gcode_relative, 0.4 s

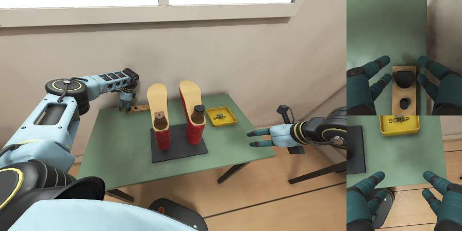R 457 -214 913, 38 18 -91, 42 -91 0, 64, tips 19 -40 131, 19 40 131, -19 41 131, -19 -40 131. L 526 507 786, -21 37 -91, 86 50 0, 47, tips 19 31 131, 19 -32 131, -19 -31 131, -19 32 131. Base. Head 20 48. Camera 128 27 1300, 63 23 -74, 34 -94 0

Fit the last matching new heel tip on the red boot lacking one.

T1 G91 G1 X0.0 Y0.0 Z0.0 A0.0 B0.0 C0.0 S64.5
T2 G91 G1 X0.2 Y0.2 Z-6.2 A0.0 B0.0 C0.0 S32.9
T2 M100 (thumb) 0.0 -7.1 0.0
T2 M100 (index) 0.0 7.3 0.1
T2 M100 (middle) 0.0 6.9 0.1
T2 M100 (ring) 0.0 -6.1 0.1
